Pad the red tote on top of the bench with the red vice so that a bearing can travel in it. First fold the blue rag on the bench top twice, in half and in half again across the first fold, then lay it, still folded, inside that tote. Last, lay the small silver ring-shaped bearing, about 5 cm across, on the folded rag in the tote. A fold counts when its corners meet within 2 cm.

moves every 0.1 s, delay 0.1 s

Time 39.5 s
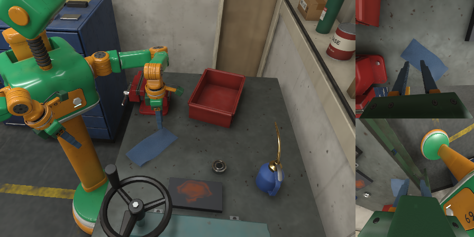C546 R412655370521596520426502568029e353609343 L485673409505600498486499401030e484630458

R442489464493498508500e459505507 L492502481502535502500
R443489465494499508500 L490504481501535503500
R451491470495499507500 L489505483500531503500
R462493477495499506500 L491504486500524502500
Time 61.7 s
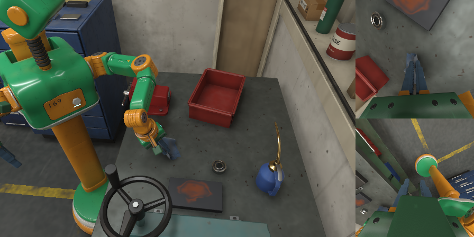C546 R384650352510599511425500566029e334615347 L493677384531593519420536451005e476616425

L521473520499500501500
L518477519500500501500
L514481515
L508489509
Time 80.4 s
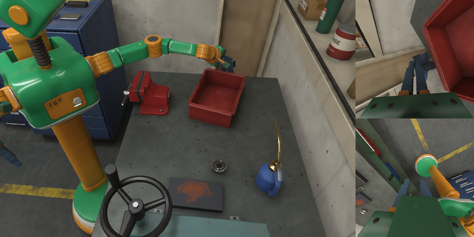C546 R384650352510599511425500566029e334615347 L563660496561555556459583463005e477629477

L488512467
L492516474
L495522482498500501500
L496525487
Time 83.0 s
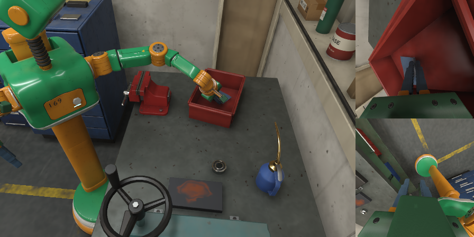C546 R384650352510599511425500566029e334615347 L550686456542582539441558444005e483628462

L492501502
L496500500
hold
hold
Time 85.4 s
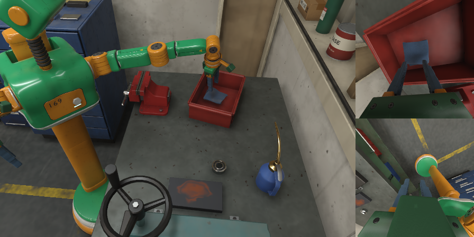C546 R384650352510599511425500566029e334615347 L542673466513597520446524419042e484623456

L486512496499497501500
L485513495498497501500
L486515495498497501500
L490515497
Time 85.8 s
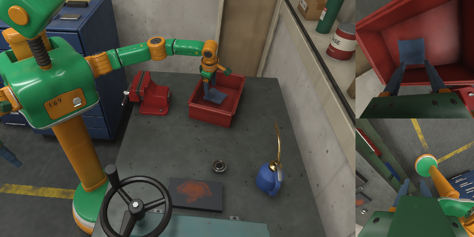C546 R384650352510599511425500566029e334615347 L538678464512597519449523417052e481625468

L495513500
L498513501
L498513501499500500500
L499512501498500500500
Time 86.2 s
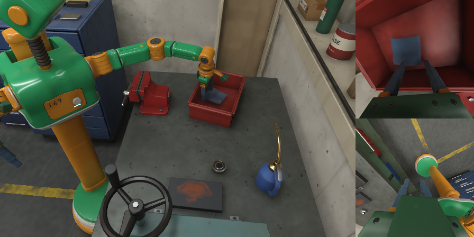C546 R384650352510599511425500566029e334615347 L536684464511598519450522416052e481628469

L499511501
L499507501
hold
L498499500
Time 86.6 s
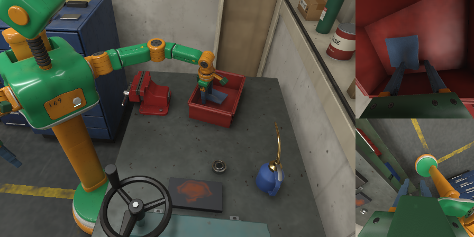C546 R384650352510599511425500566029e334615347 L536688464511598518450521416052e481628469

hold
hold
hold
L498500500501498500496
L497500499501496500500
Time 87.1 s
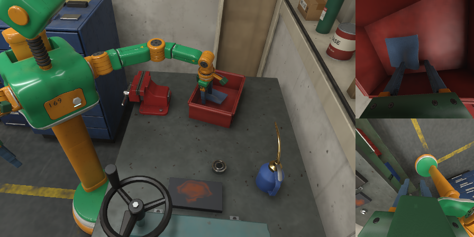C546 R384650352510599511425500566029e334615347 L536688464511598518450521416052e481628470

L497500499501496499496
L497499500502496499500
L496499500502496499496
L496500500502496499500
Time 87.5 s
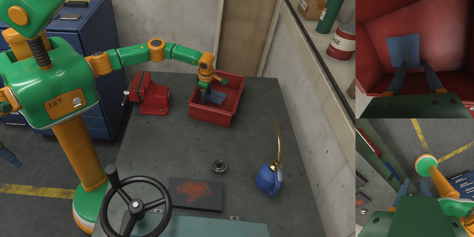C546 R384650352510599511425500566029e334615347 L536688464510597520455523414045e481628469

L496500500502496498496
L496499500502496498500
L496499500503496499496
L496500500503495499500
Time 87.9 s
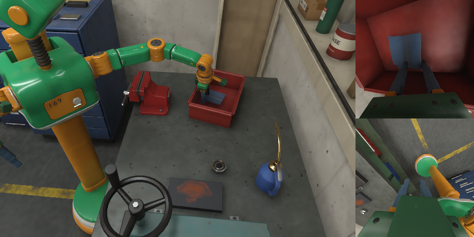C546 R384650352510599511425500566029e334615347 L534688464511596525462527412033e481629470

L496500500504495498496
L496499500504496498500
L497499500503497499497
L497500500503498499500
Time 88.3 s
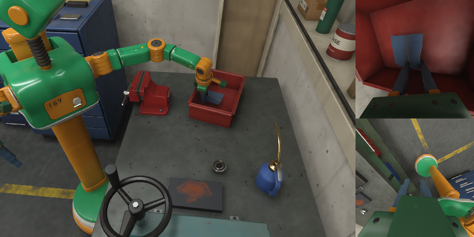C546 R384650352510599511425500566029e334615347 L533688464512594531468533411026e481629469

hold
hold
hold
hold
L498499498496500502518
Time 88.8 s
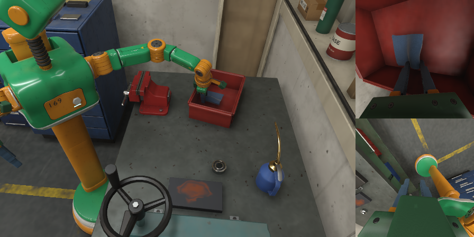C546 R384650352510599511425500566029e334615347 L533688464512594533470535411026e481629469

L497498496493500503500
L497497496493500502500
L498496497494499502500
L500489499
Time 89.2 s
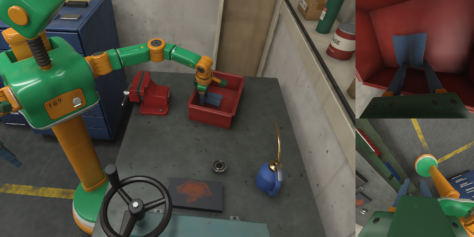C546 R384650352510599511425500566029e334615347 L532688462508596525469526409044e481628469

L501481500498500500500
L501475499498501499500
L502470498498502498500
L502463495496504496500
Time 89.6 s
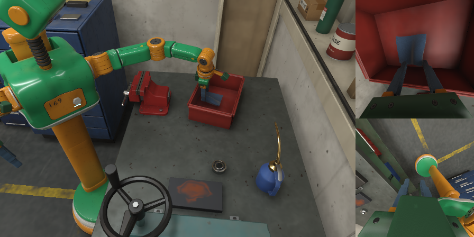C546 R384650352509599511425500566029e334615347 L533681462508597521468522408044e481626469

L502459490493505494500
L501461478491506493500
L499468465491507493500
L497482451491507492500
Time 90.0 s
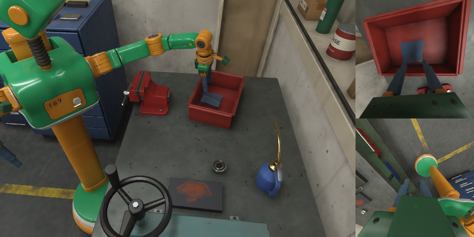C546 R384650352509599510425500566029e334615347 L535663455518598508462515409044e480622470

L496494441491506492500
L495499439491506493500
L494500437491507493500e503494487
L493502437490507493500
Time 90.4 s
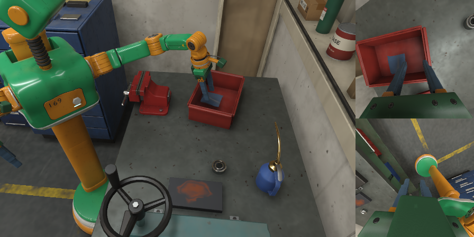C546 R384650352509599510425500566029e334615347 L533660431530595495455509411044e481620466

L494505438490506493500
L495509441491506494500
L497513445492506494500
L498517450492505494500
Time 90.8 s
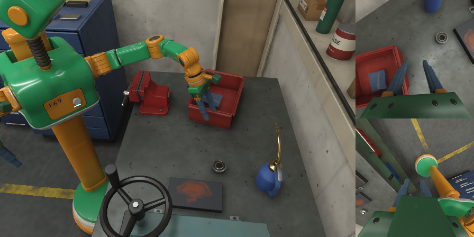C546 R384650352510599510425500566029e334615347 L532662405538591482449504414044e483620457

L499520452493505495500
L500522454494504495500
L500523456494504495500
L500519464494504496500
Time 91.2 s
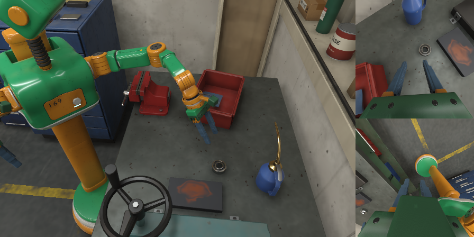C546 R384650352510599510425500566029e334615347 L532670387542587474445502417044e484622448

L499514474495503497500
L499507486
hold
hold
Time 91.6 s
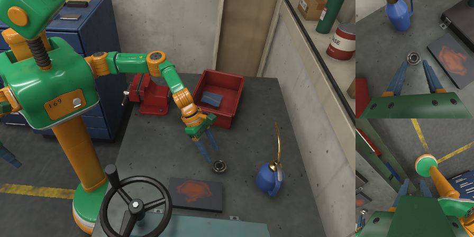C546 R384650352510599511425500566029e334615347 L533676375545583467442499419044e483626441

L499500501500500499500
hold
hold
L503507499500500500528
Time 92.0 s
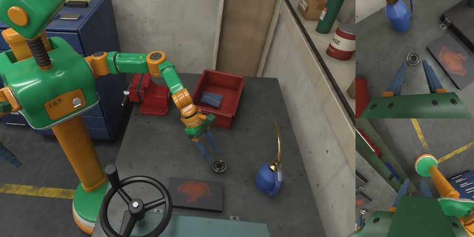C546 R384650352510599511425500566029e334615347 L533677375545583467442500419044e483626441

L508514497
L511518496
L511518495
L510517495
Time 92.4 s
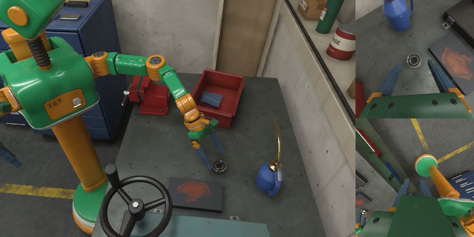C546 R384650352510599511425500566029e334615347 L537683373545583468442500419072e482630435

L507514496
L506512497
L505510497
L502506498
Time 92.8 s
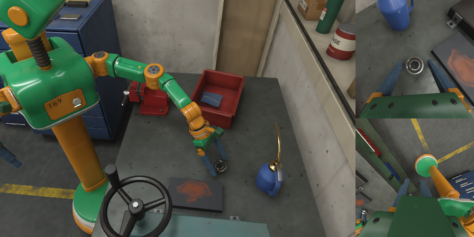C546 R384650352510599510425500566029e334615347 L540689371545583468442500419072e480634429

hold
L499500501
hold
hold
